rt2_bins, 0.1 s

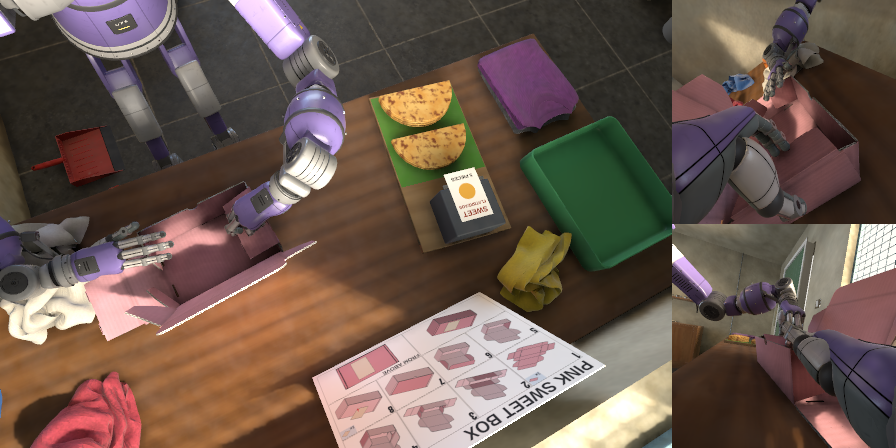R 442 -170 16, -16 72 -68, 45 66 60, 28, tips 56 104 74, 26 141 101, 4 153 102, -18 147 95. L 527 57 71, 0 -9 -100, 0 100 -9, 61, tips 15 -10 125, 24 -85 126, 7 -86 125, -10 -40 66. Base. Camera 776 39 843, -20 20 -96, 49 87 8

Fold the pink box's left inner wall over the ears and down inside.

0 128 128 128 128 128 128 181 128 128 128 128 128 128 128 128 128 128 128 128 128 128 130 121 128 128 97 128 128 128 128 128 128 128 128 128 128 128 128 128 128 128
